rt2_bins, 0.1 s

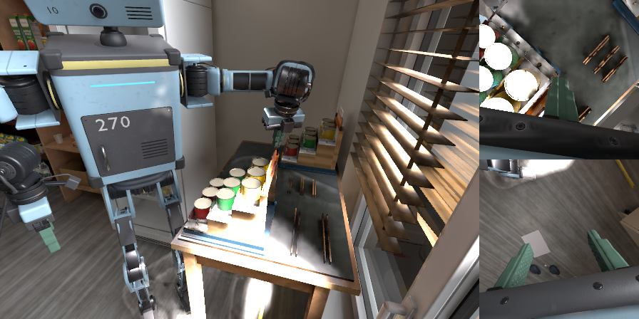R 298 -247 108, 0 1 -100, 97 25 0, 77. L 352 389 255, -29 8 -95, 25 97 1, 0. Base. Camera 891 -49 551, -77 44 -46, 48 87 2

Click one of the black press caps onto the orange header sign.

0 128 128 128 128 128 128 77 128 128 125 128 128 128 255 128 128 128
